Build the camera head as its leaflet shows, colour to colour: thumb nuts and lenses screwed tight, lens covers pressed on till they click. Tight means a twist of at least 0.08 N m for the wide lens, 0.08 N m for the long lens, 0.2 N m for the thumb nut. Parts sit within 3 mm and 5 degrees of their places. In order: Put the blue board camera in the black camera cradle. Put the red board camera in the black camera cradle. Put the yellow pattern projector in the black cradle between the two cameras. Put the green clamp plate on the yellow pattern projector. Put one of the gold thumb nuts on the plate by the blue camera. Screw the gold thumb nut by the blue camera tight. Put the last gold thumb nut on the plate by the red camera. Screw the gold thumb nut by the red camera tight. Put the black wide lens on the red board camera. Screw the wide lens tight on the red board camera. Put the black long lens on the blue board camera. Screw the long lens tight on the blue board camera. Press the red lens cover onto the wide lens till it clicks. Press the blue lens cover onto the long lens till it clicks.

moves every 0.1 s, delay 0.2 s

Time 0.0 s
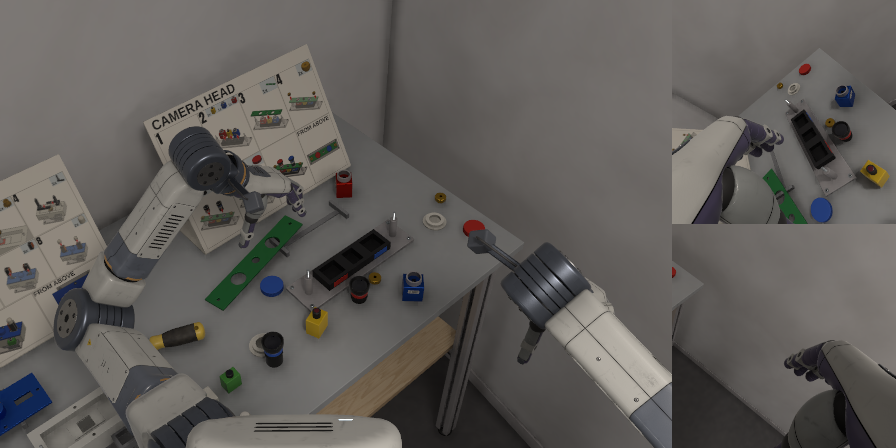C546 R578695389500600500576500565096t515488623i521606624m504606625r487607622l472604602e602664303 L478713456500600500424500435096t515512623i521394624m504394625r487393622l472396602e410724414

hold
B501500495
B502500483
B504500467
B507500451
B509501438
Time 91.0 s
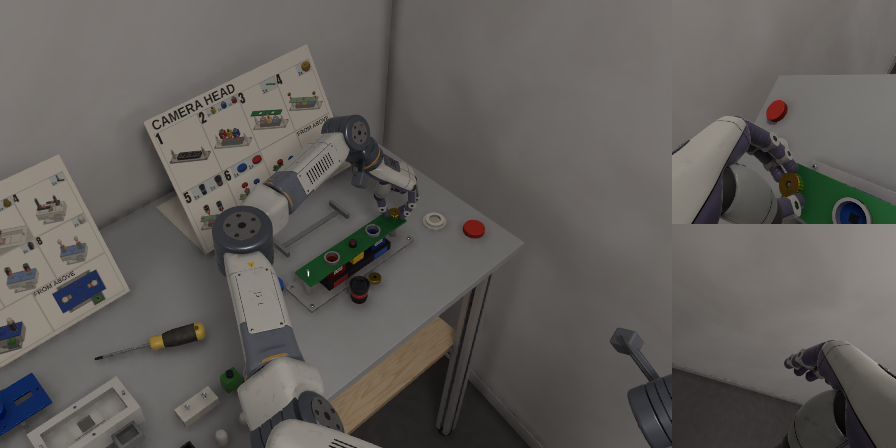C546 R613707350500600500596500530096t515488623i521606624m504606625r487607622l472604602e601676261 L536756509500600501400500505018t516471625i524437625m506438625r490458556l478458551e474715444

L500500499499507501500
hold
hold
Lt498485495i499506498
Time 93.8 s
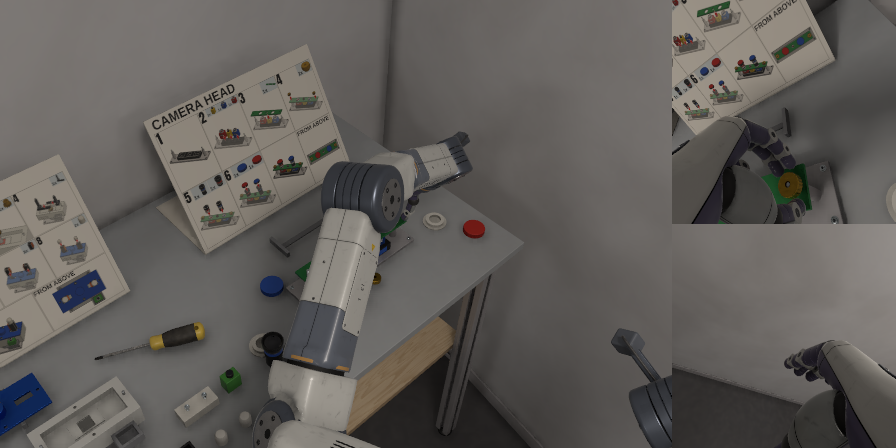C546 R614707350500600500596500529096t515488623i521606624m504606625r487607622l472604602e601676262 L536756508500600501593500462030t515476624i524431625m507431625r490460566l478461559e518680434

L499499500500498500500
hold
hold
hold
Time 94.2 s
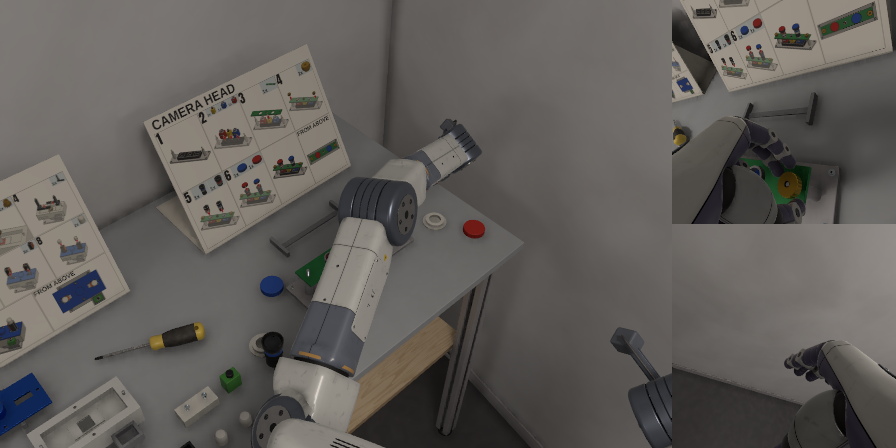C546 R613707350500600500596500530096t515488623i521606624m504606625r487607622l472604602e601676262 L536756508500600500598500482030t515476624i524431625m507431625r490460566l478461559e520684435

Lt500495500i500504500m500504500
L499500500499502500500
L499500500499504500500i500504500m500504500
L499500500500505500500t500501500i500504500m500504500
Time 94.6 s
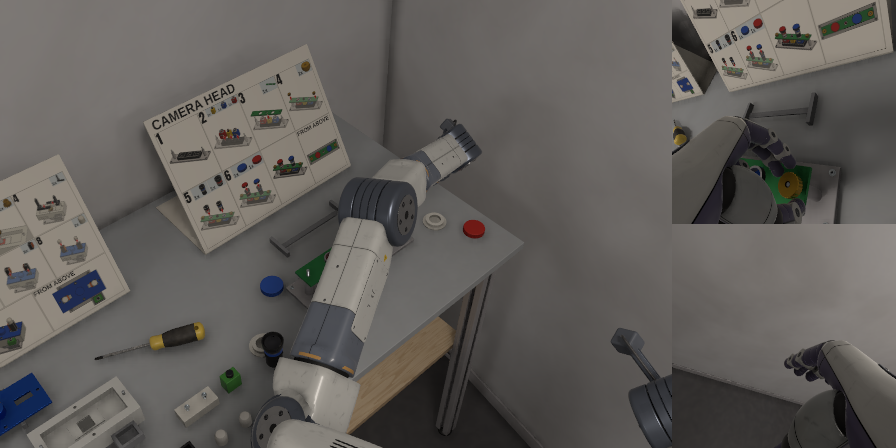C546 R613707350500600500596500530096t515488623i521606624m504606625r487607622l472604602e601676261 L536756508500600500598500482025t515473624i524433625m507433625r490460566l478461559e520684435

L499501500500507500500i500504500m500504500
L500500500500512500500i500504500m500505500
L500500500500519500500t500499500i499500500m499500500
L501500500500528500500t500493498i499501499m500501499r500500499
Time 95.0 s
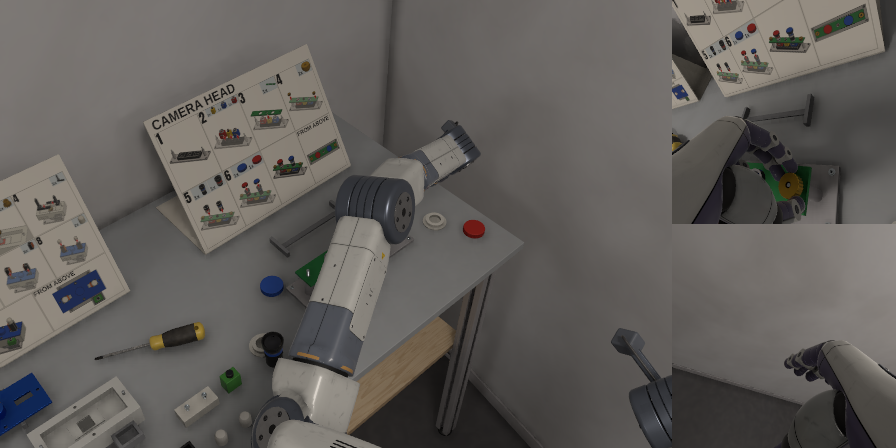C546 R613707350500600500596500530096t515488623i521606624m504606625r487607622l472604602e601676261 L535756508500600499596500471021t515474624i524438625m507438625r490460566l478461559e518681434

L501500500500541500500t501487497i499504499m500503498r500500497l501499498
L500500500500552499500t501485496i499507498m500506498e458469492
L499499499500557499500r500500497l501499497
L499499499500558499500t500487497m500507498r500500497
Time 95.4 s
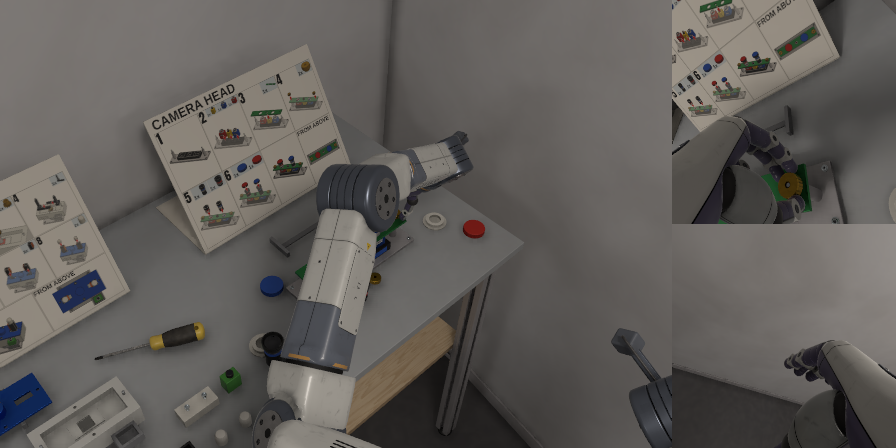C546 R613708350500600500596500530096t515488623i521606624m504606625r487607622l472604602e601676261 L536756509500600499575500434019t516471624i524437625m506437625r490460564l479460558e506670432

L500500500500557500500t498487496i499507498r500500497l500500498e443498498
L500500500500555500500r500500497l500500498
L500500500501549500500t498488497r500500497l500500498
L499500500500544499500
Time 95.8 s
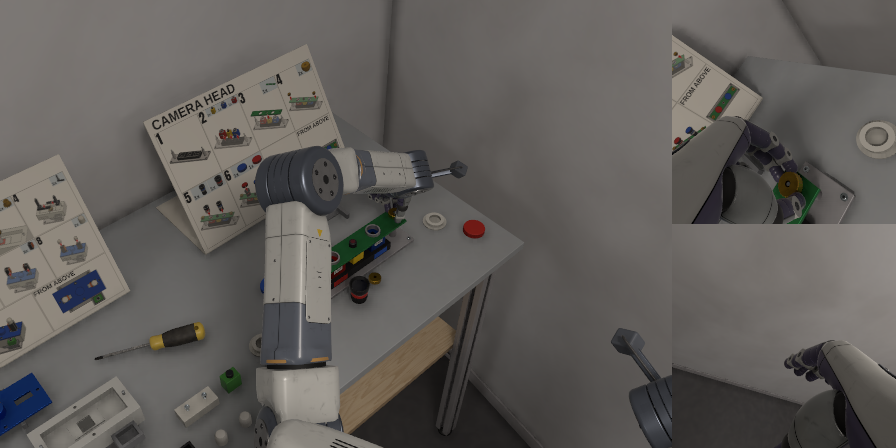C546 R613707350500600500596500530096t515488623i521606624m504606625r487607622l472604602e601676262 L535756508499600499496499400018t516471624i524437625m506438625r490460560l479460555e484668431

L498500500500540499500m500507497r500499497l500499498
L499500500500539500500
L499500500500539500500
L499500500500539500500t498488497r499499499l500499499
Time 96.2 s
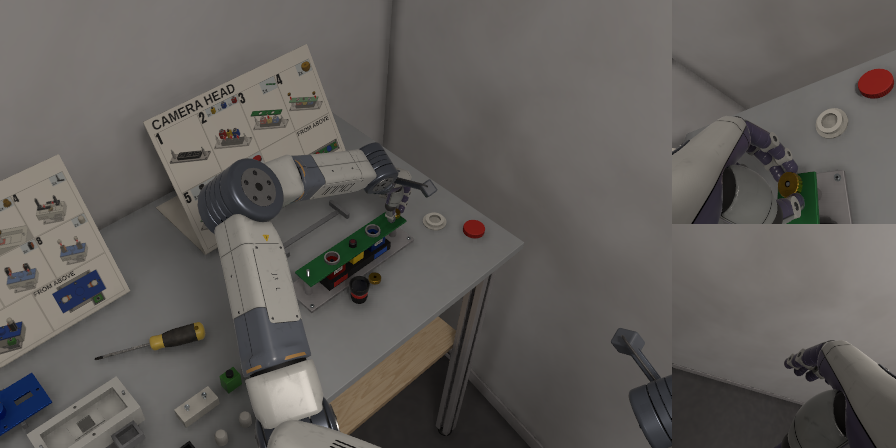C546 R613707350500600500596500530096t515488623i521606624m504606625r487607622l472604602e601676261 L535756508500600500447500415018t516471624i524437625m507437625r490459558l479459553e464683434

L499500500500542500500
L500500500500546501500
L500500500500546500500r500498499
L500499501500541500500
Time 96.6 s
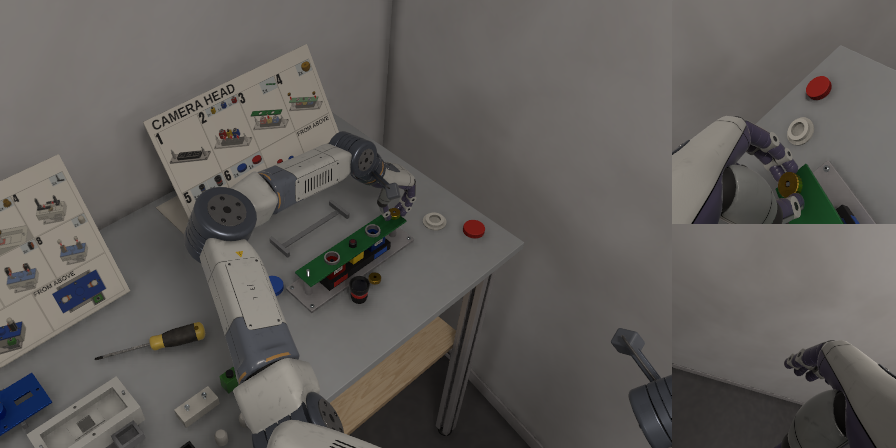C546 R613707350500600500596500530096t515488623i521606624m504606625r487607622l472604602e601676261 L535756508500600500410500456018t515471624i524438625m507437625r490458556l478458551e462701439

L499499501500536500500
L499500501500532501500
L499500500500523501500
hold
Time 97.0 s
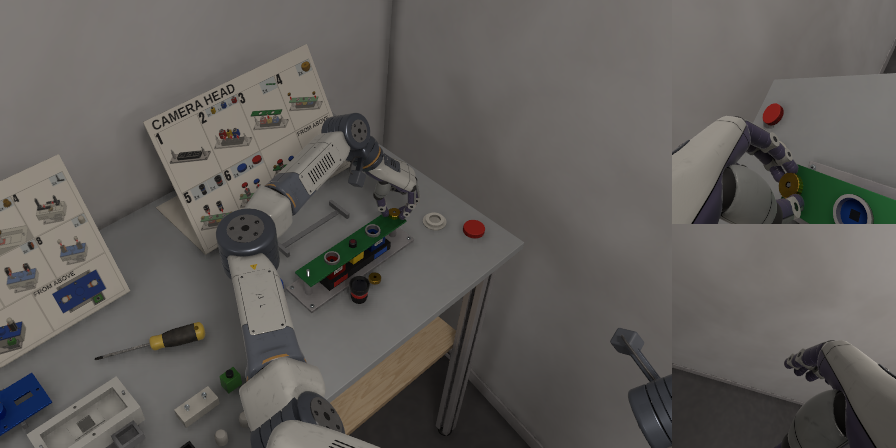C546 R613707350500600500596500530096t515488623i521606624m504606625r487607622l472604602e601676262 L536756508500600501401500511018t515471624i524438625m507438625r490457556l478458551e476718444

L499500500500503501500
Li499505498
Lt499491497i499504499m499504498
L499500500500499500500t499494499i500502500m500503499
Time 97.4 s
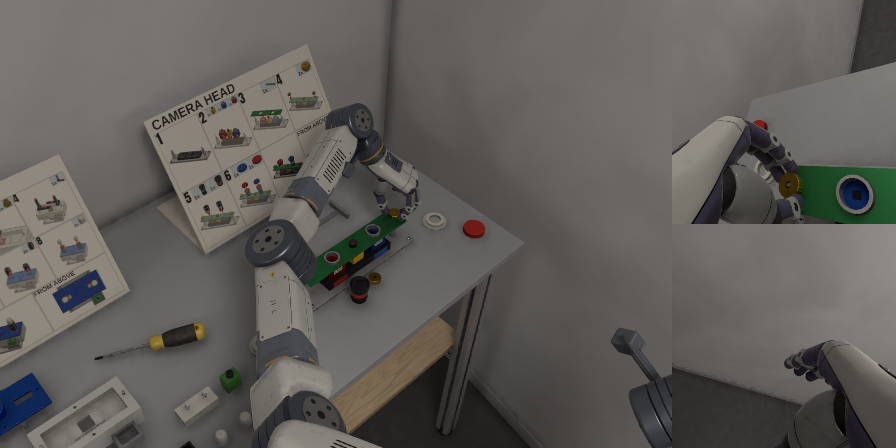C546 R613707350500600500596500530096t515488623i521606624m504606625r487607622l472604602e601676262 L536756508500600500403500526018t515471625i524438625m507438625r490457556l478458551e482720445

L499500500500497500500t500499500i500501500m500501500
L499500501500493500500t500501500i500499500m501499500
L499500501500486500500t500503500i500497500m500497500
L500499501501477500500t500505500i500494500m500494500r500501501l500500501
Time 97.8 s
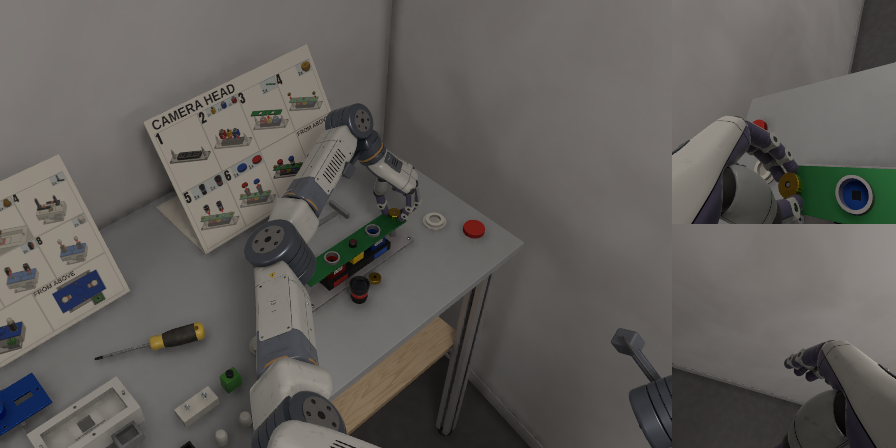C546 R613707350500600500596500530096t515488623i521606624m504606625r487607622l472604602e601676262 L536756508500600500403500523020t515472625i524438626m506437626r490457556l478458551e480720445

L500499500500465500500i499494500m500494500r500502504l500502503
L500500499500456500500t500502500m500496500r500501503l501503505
L499501499500452499500t501500500i500499500m500499500r500502506l500501504
L500500499500454499500r500501504l500500502
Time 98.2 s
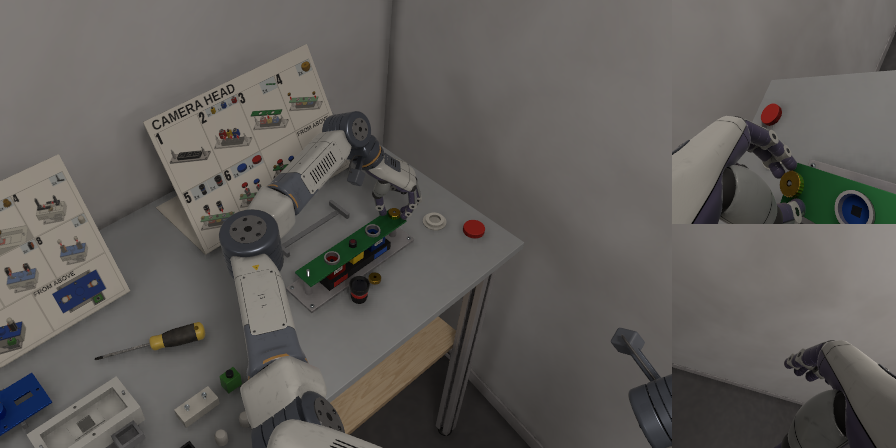C546 R613707350500600500596500530096t515488623i521606624m504606625r487607622l472604602e601676262 L535756509499600500401499486031t515477625i524431626m507431625r490458558l478459553e465703440

L499500500500456499500t500499500r500500504l500500502
L500500500501458499500r500500502e520444487
L500499500501459499500r500500502l501500502
L502499499500460499500r500500502
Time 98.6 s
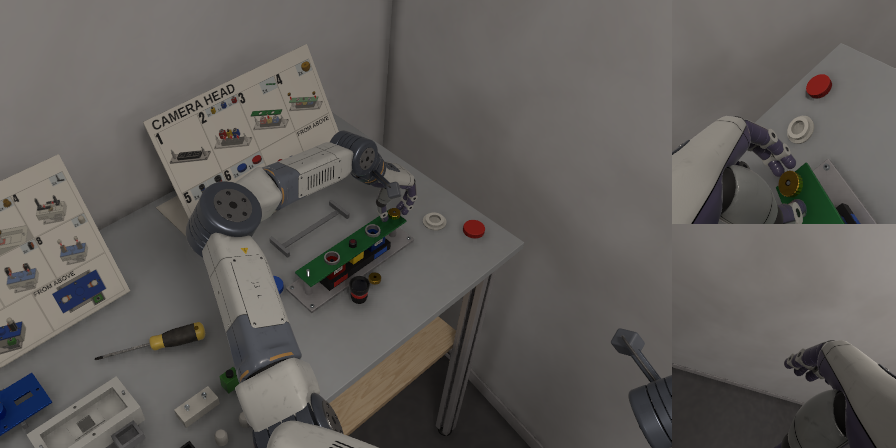C546 R613707350500600500596500530096t515488623i521606624m504606625r487607622l472604602e601676262 L535757508499600499428499431031t515476625i524431626m507431625r490459563l478460557e465683434

L502500499500459500500r500500502e570450484
L502501500500456500500l500501501
L502501500500452500500e565482489
L501501500500448500500e540503500
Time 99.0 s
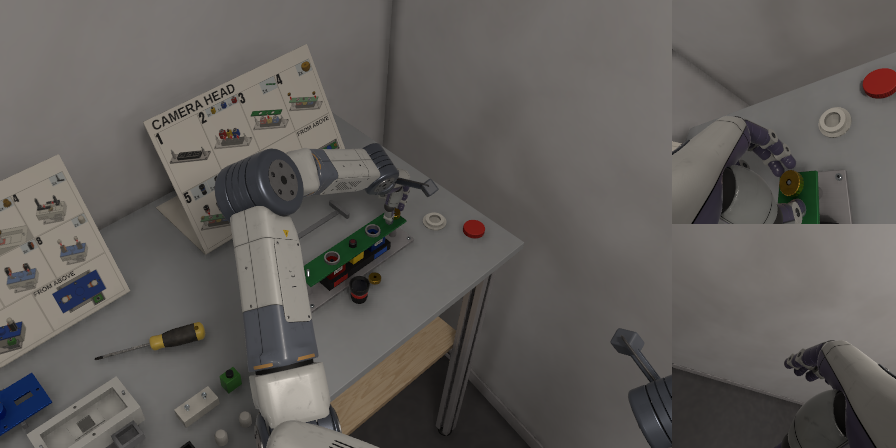C546 R613707350500600500596500530096t515488623i521606624m504606625r487607622l472604602e601676262 L535756508499600500476500403030t515476625i524431626m507431625r490459566l479460559e490663428

L499500501500446500500e523516510
L498499502500445500500
L498500501500445500500
L500500500500445500500
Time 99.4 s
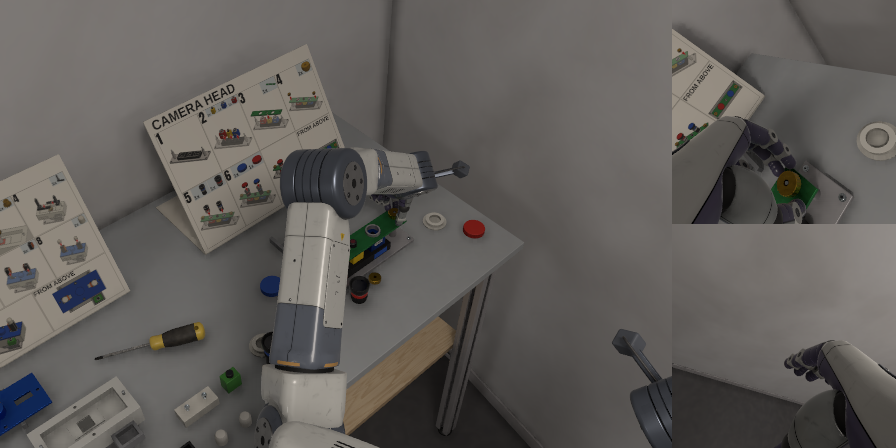C546 R613707350500600500596500530096t515488623i521606624m504606625r487607622l472604602e601676261 L536756508500600499545499411030t515476625i524431626m507431625r490459566l478461559e504667430

L501500500500445500500
L500500500499451500500e527545513
L499501500499471500500
L498500500499489500500
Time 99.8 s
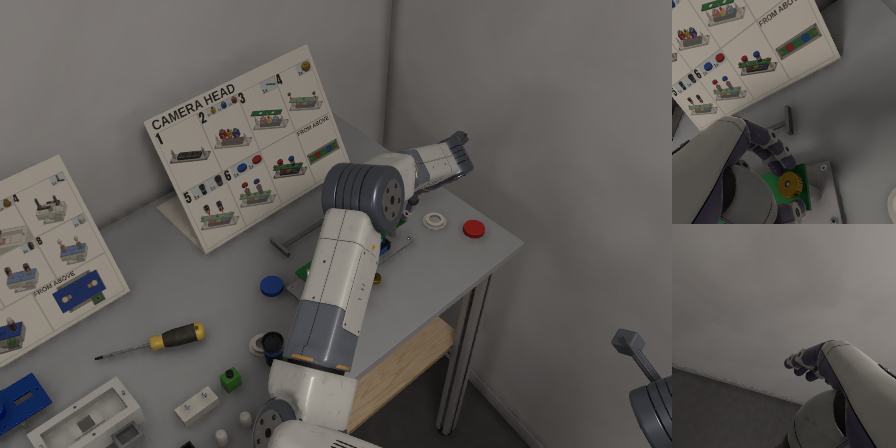C546 R614707350500600500596500529096t515488623i521606624m504606625r487607622l472604602e601676261 L536756508500600501594500466030t515476625i524431626m507431625r490459566l478461559e519681434

L499499499
hold
hold
hold
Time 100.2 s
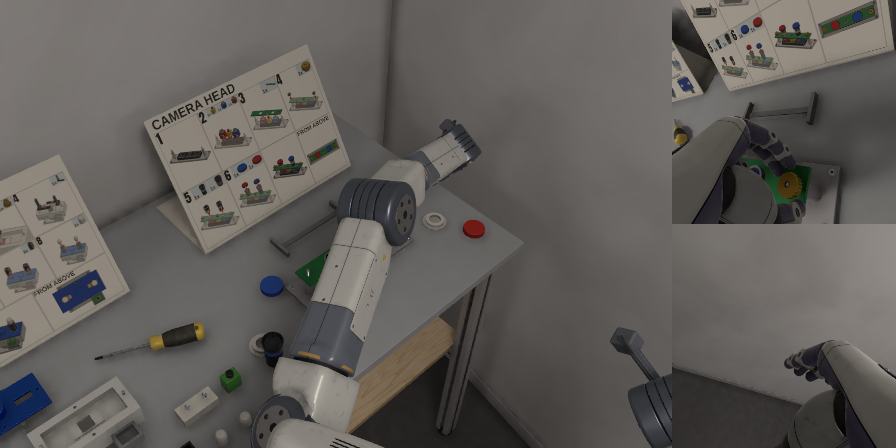C546 R613707350500600500596500530096t515488623i521606624m504606625r487607622l472604602e601676261 L535756508500600500598500483030t515476625i524431626m507431625r490459566l478461559e520684435

L500500501500501500500t500494500i500506500m500505500
L500500501501502500500
L500499500501503500500t500494500i500506500m500506500
L499500500500505500500t500500499i500506500m500506500
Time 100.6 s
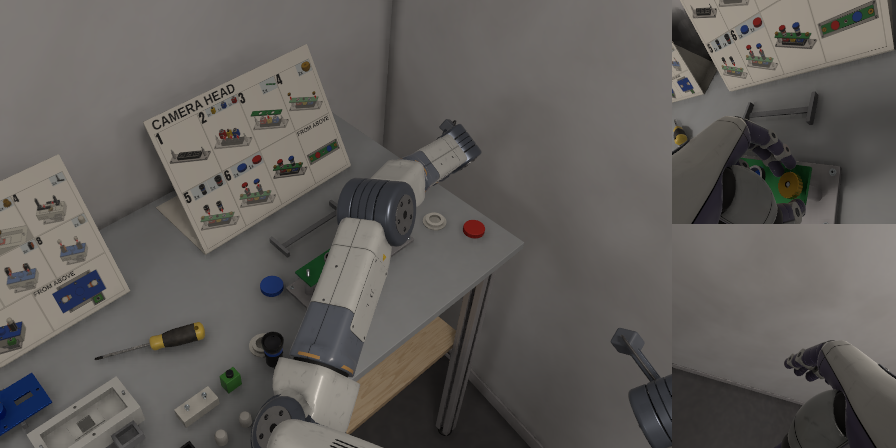C546 R613707350500600500596500530096t515488623i521606624m504606625r487607622l472604602e601676261 L536756508500600500598500481023t515473625i524435626m507434626r490459566l478461559e520684435

L499500500500508500500i500502500m500506500
L500500500500512500500t501492498i499503499m499502499
L501500500500519499500t501485497i499503498m499502498r500500497l501500498
L501500500500527500500i499504498
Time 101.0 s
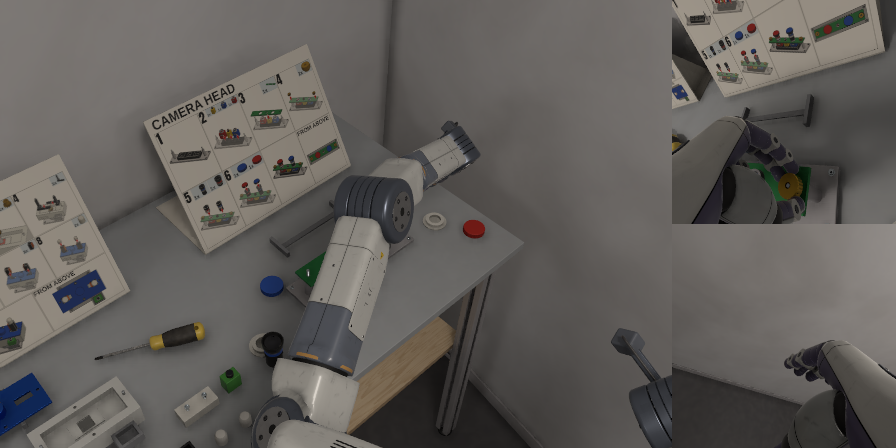C546 R613707350500600500596500530096t515488623i521606624m504606625r487607622l472604602e601676262 L535756509500600500596500473021t515474624i524438626m507438626r490459566l478461559e517680435

L499499500500540500500t500488497m500504498r500500497l501499497
L499499501500552500500i499506498r500500497e457471492
L499500501500558499500t500488497m500505498r500500497l501500498
L499500500500558500500t500486496i499506498r500500497l500500498e445486495
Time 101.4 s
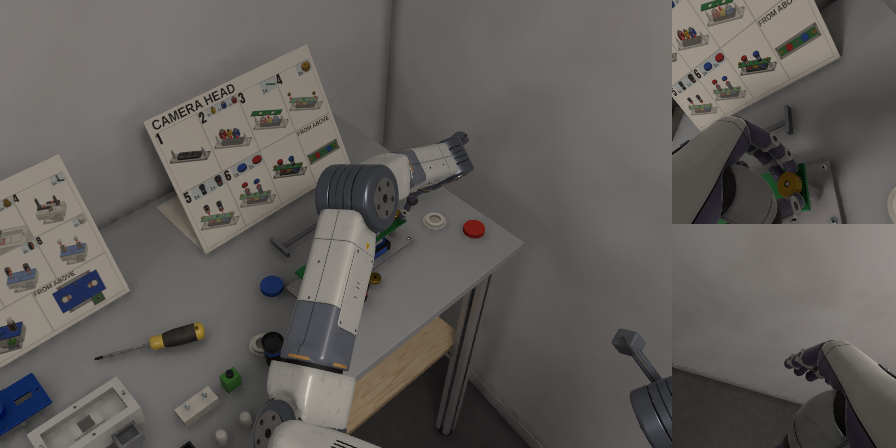C546 R614708350500600500596500530096t515488623i521606624m504606625r487607622l472604602e601676261 L536756508500600500575500434018t515470624i524437625m506437625r490460563l479460557e505671432

L499500500500558500500t500484495i499507498m500506497r500500497l500500498
L499500500500556500500l500500498e441509501
L499500501500549499500t500485496r500499497l500499498
L499499501500544499500l500499498
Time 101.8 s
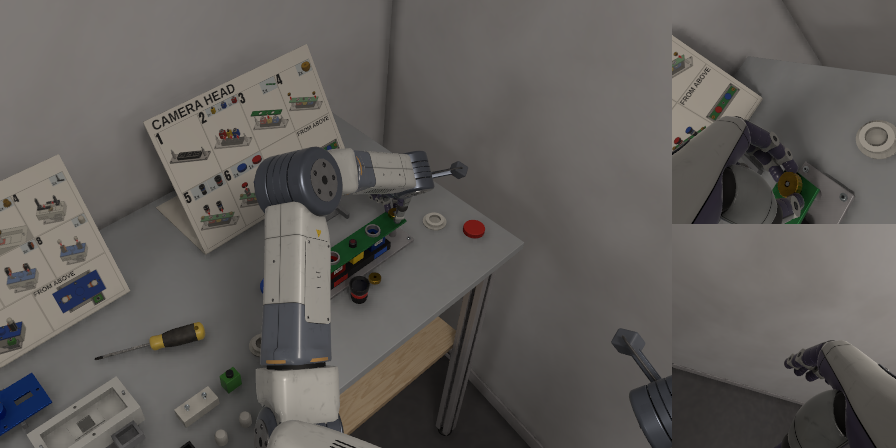C546 R613707350500600500596500530096t515488623i521606624m504606625r487607622l472604602e601676261 L536757508500600499505499400018t515470624i524437625m506437625r490460559l479460554e483669432

L499499501500540500500
L499500501501540500500
L499500501500539500500t499486496i498508498r499499499l500499499
L499500501500539500500
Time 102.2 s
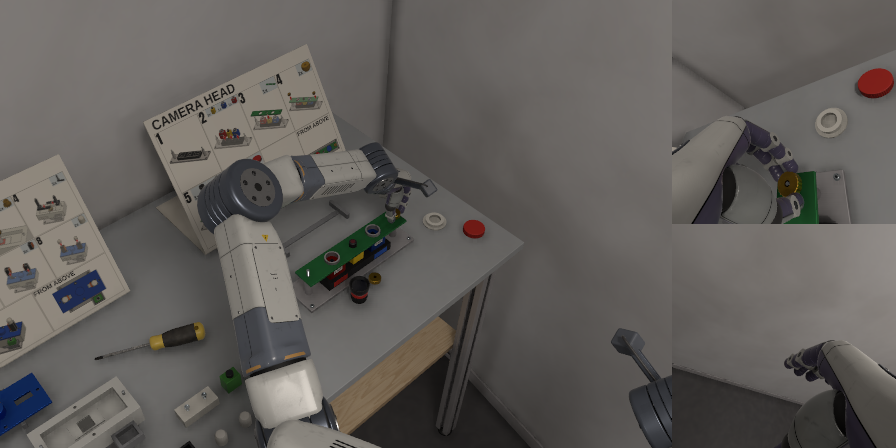C546 R613707350500600500596500530096t515488623i521606624m504606625r487607622l472604602e601676261 L535757508499600499447499415018t516470624i524437625m506437625r490459557l478459552e464683435

L500500501500542500500
L500500501500545500500
L500499501499545500500
L500499501499541500500
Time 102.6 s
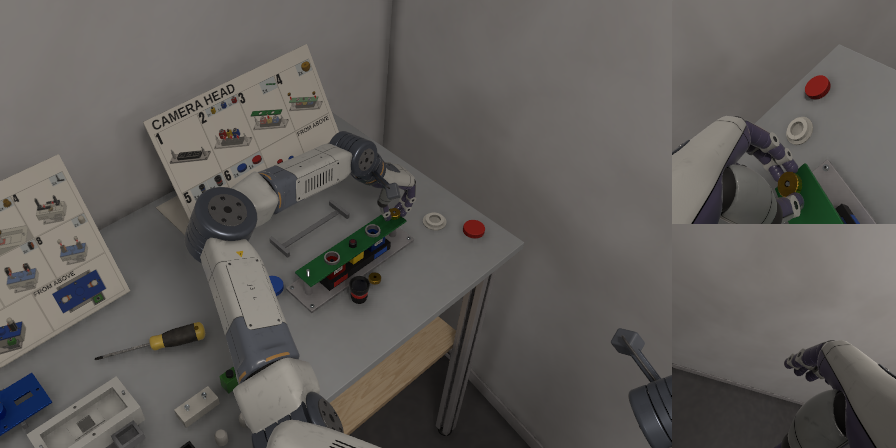C546 R613707350500600500596500530096t515488623i521606624m504606625r487607622l472604602e601676261 L535756508499600500407499464018t515470624i524438625m506437625r490458556l478458551e462701439

L499499502500535500500
L499500502500532500500t498485495m500505498r500499499
L499500500499524500500
L500501499e529516505
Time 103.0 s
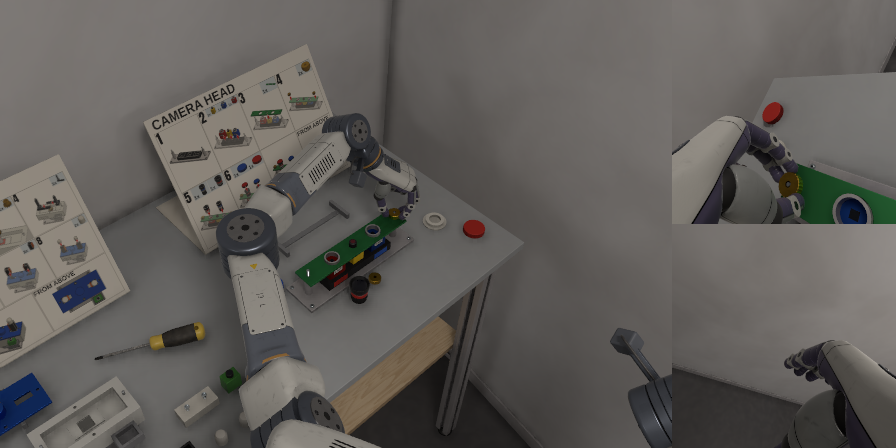C546 R613707350500600500596500530096t515488623i521606624m504606625r487607622l472604602e601676261 L536756509500600501400499510018t516471625i524437626m506438625r490458556l478458551e476717444

hold
L499501499499500501500
hold
hold
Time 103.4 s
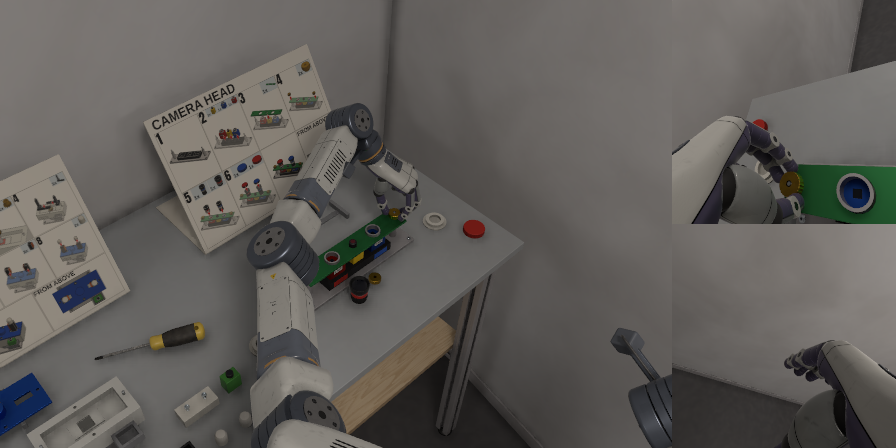C546 R613707350500600500596500530096t515488623i521606624m504606625r487607622l472604602e601676261 L536756509500600501403500526018t515470624i524437626m506438624r490457556l478458551e483721445

L500500500499497500500t499489497i499506498m500503499
L499500501500494500500t500497500i500502500m500501500
L499500501500487500500t500501500i500498500m500499500
L499500501500478500500t500503500i500496500m500496500
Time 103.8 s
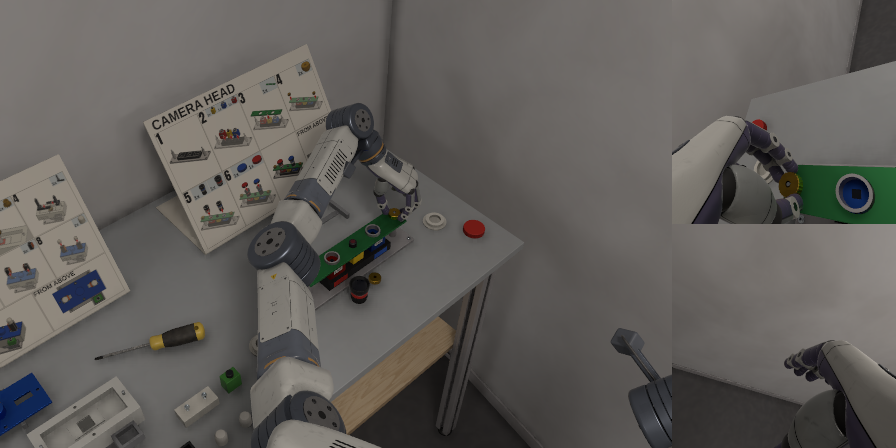C546 R613707350500600500596500530096t515488623i521606624m504606625r487607622l472604602e601676261 L536756508500600500403500524018t514471624i524438626m506438625r490457556l478458551e481721445

L500500500499467500500t500505500i500493500m500494500r500500501e454449488
L499500499499458500500i499494499r500501502l500501501
L498501499499453499500t501502500i499497500r500502506l501502505
L498501499499453499500r500501504l500501504
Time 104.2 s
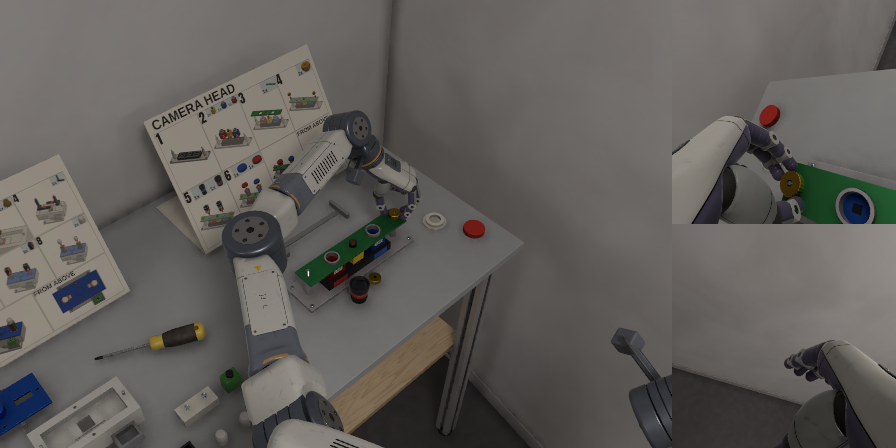C546 R613707350500600500596500530096t515488623i521606624m504606625r487607622l472604602e601676261 L536756509499600501400499492028t514475625i524432626m506433625r490457556l478458551e466705441

L499501500500455499500i500501500m500499500r500501507l500500504
L499500500500457500500l501501504e514447487
L500500500500459500500r500501504
L501499500501459499500r500500502l501501503e550441486
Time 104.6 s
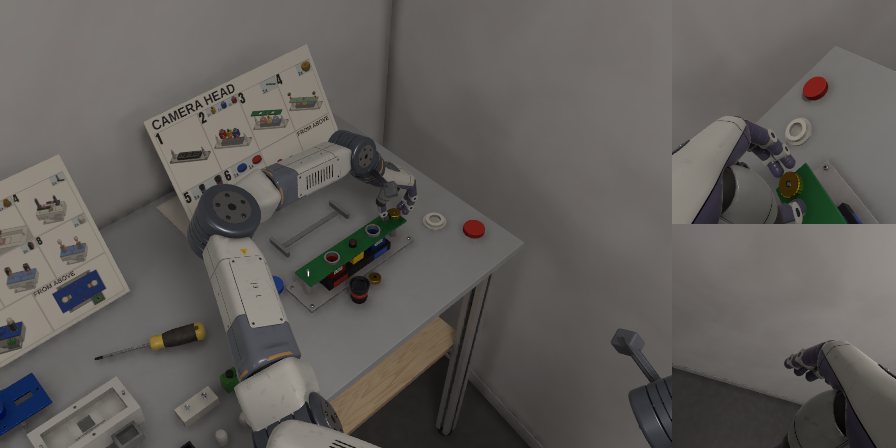C546 R613707350500600500596500530096t515488623i521606624m504606625r487607622l472604602e601676262 L535757509499600499425499434030t515476625i523430625m506431625r490460563l478460556e464685435

L501499499501459499500
L502499499500458500500e576456483
L502501500499454500500e570475487
L502501500500449500500e549496497
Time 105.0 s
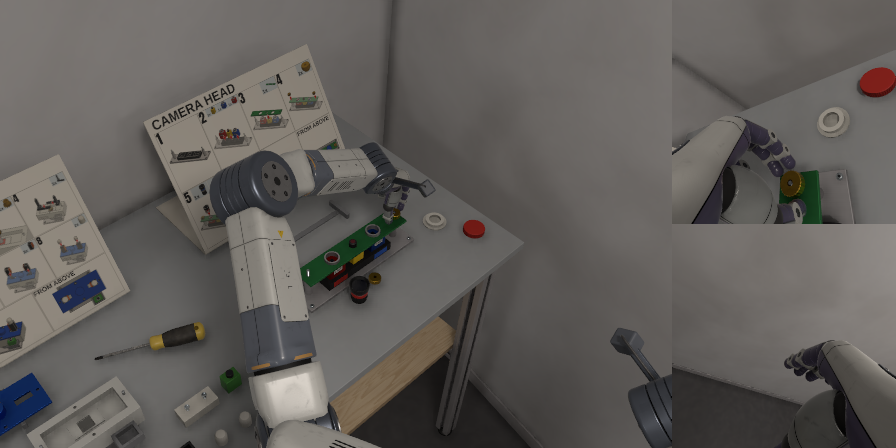C546 R613707350500600500596500530096t515488623i521606624m504606625r487607622l472604602e601676262 L535756508500600500472500404030t515476625i523431625m506431625r490460566l479461559e487664429

L500501501501445500500e532511505
L498500502501445500500e526520511
L498500501500445500500
L499499500500445500500
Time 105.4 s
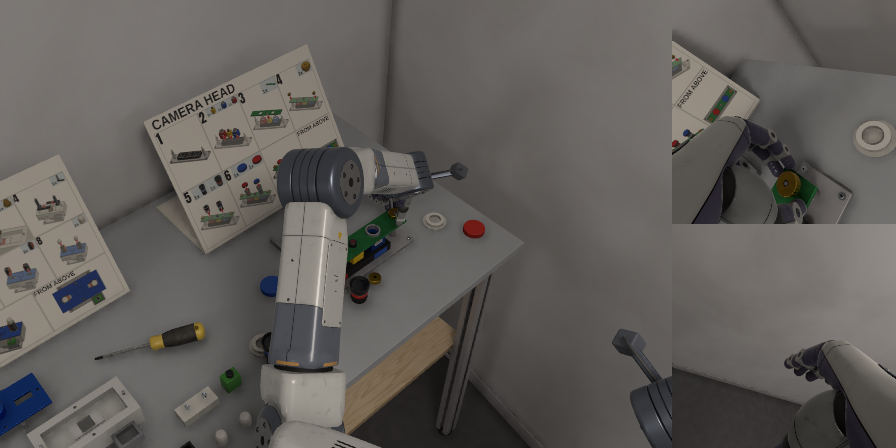C546 R613707350500600500596500530096t515488623i521606624m504606625r487607622l472604602e601676262 L536757508500600500540500408030t515476625i523431625m506431625r490460566l479461560e503666430

L500500500499445500500
L500500500499447500500
L499501500499464500500
hold
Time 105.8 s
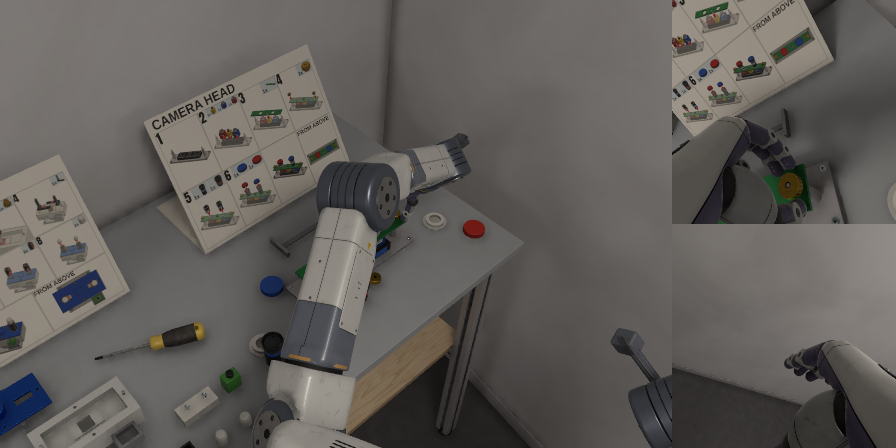C546 R613707350500600500596500529096t515488623i521606624m504606625r487607622l472604602e601676261 L536756509500600501592500461030t515476625i523431625m506431625r490460566l479461560e518680434

hold
L499498499500500499500
L500499499
hold
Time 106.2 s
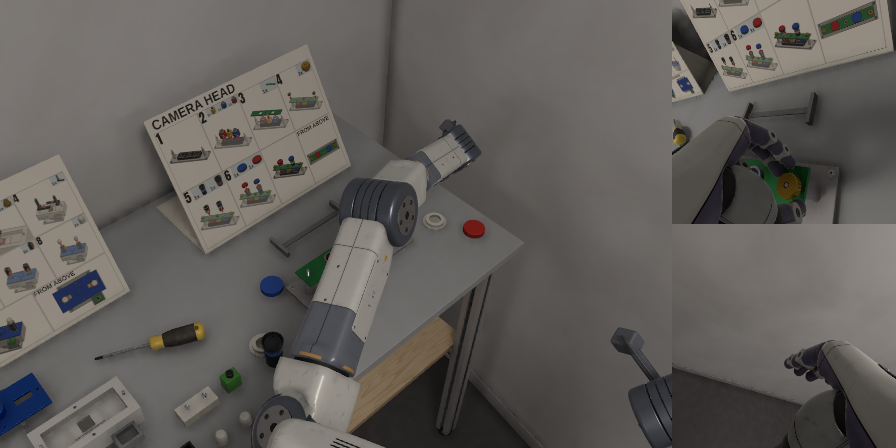C546 R613707350500600500596500530096t515488623i521606624m504606625r487607622l472604602e601676261 L535757508500600500598500482030t515476625i523431625m506431625r490460566l479461560e520684435

hold
L500500500500501501500t500494500i500505500m500504500
L500500500500502501500
L500500500500504501500t500494500i500505500m500504500
